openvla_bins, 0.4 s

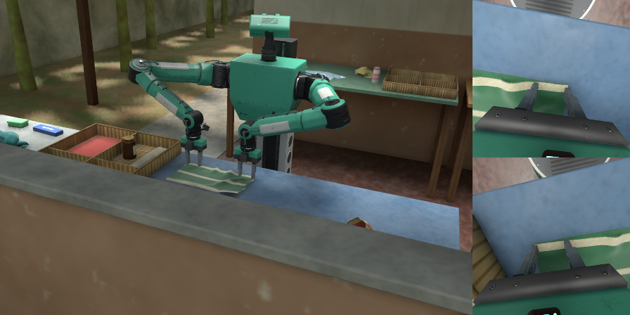R -194 22 2088, -2 91 42, 91 19 -37, 50. L 46 73 1990, -3 91 42, 91 20 -37, 50. Base. Camera 903, 2 -91 -41

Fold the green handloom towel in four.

127 128 128 128 128 128 116 129 128 128 128 128 128 117 128 128 128
